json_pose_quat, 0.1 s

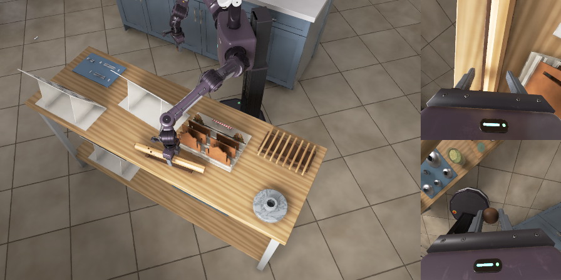R 375 -186 944, 0 0 -100, 33 -94 0, 34. L 513 626 919, 0 0 -100, -52 -86 0, 72. Base. Camera 447 1481 2375, -8 -53 -84, -98 18 -2
{"right": {"position": [0.375, -0.186, 0.944], "rotation": [0.001, 0.986, 0.170, 0.000], "gripper": 0.034}, "left": {"position": [0.513, 0.626, 0.919], "rotation": [0.001, 0.963, -0.268, -0.001], "gripper": 0.072}, "base": [0.000, 0.000, 0.000]}

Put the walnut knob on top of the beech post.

{"right": {"position": [0.375, -0.186, 0.943], "gripper": 0.024}, "left": {"position": [0.511, 0.623, 0.905], "rotation": [0.001, 0.961, -0.276, -0.001], "gripper": 0.060}}
